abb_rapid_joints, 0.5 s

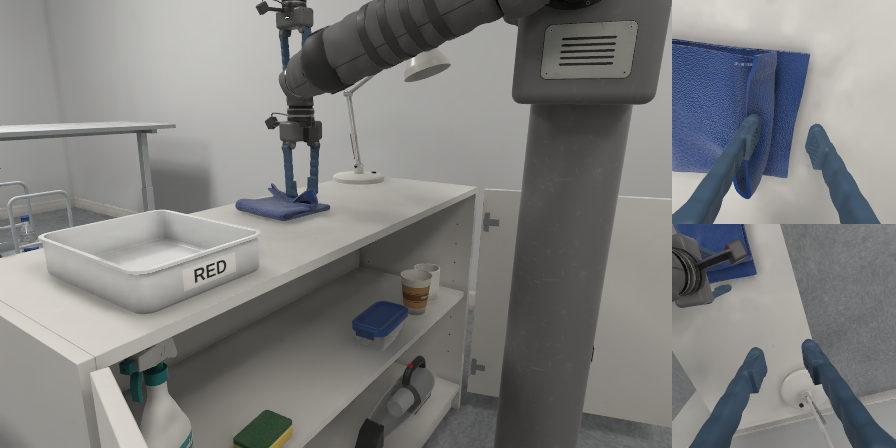R joints 116 29 -120 63 -95 105 -74, 654 -269 1096, 0 0 -100, 93 -37 0, 40. L joints 69 -8 -79 54 100 -107 72, 566 -116 825, 0 0 -100, -38 -92 0, 50. Camera 84 878 1035, 36 -90 -26, -93 -37 0
T_ROB_R: MoveAbsJ [116.4,29.0,-120.2,63.1,-95.1,104.9,-74.2], vmax, fine, tool0;
T_ROB_R: g_MoveTo 39.7;
T_ROB_L: MoveAbsJ [69.4,-8.0,-79.3,54.1,100.0,-107.3,72.3], vmax, fine, tool0;
T_ROB_L: g_MoveTo 50.3;

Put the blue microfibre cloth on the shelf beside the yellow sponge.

T_ROB_L: MoveAbsJ [75.1,0.4,-77.4,66.7,110.4,-116.7,80.4], vmax, fine, tool0;
T_ROB_L: g_MoveTo 45.3;
